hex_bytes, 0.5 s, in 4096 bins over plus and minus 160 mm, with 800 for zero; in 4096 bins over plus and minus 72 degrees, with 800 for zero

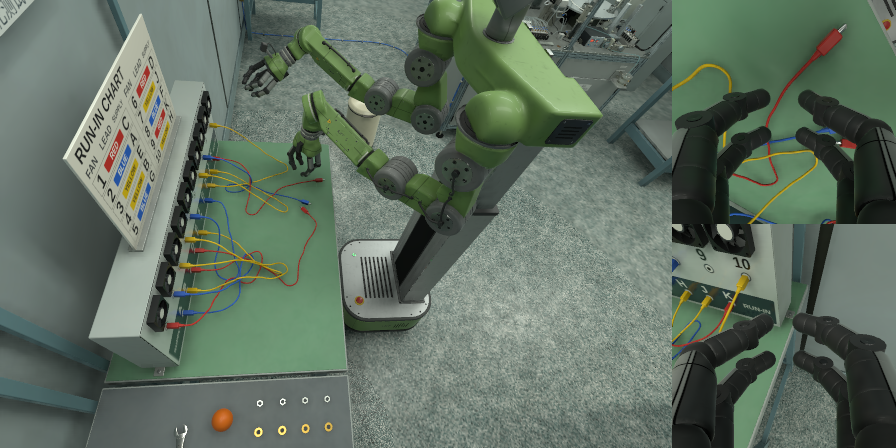R -218 723 1044, -76 56 -33, -40 1 92, 15, tips 18 -16 147, 18 15 147, -18 16 146, -18 -16 147. L -21 858 813, -12 99 -1, 77 9 -63, 22, tips 18 19 147, 18 -19 146, -18 -19 147, -18 19 147. Base. Camera 941, 9 82 56, 99 -11 0

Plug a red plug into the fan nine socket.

800800800800800800E1C800800800800800800800800800800800800A729F993474E981C35D38800800800800800800800800800800800800800800800
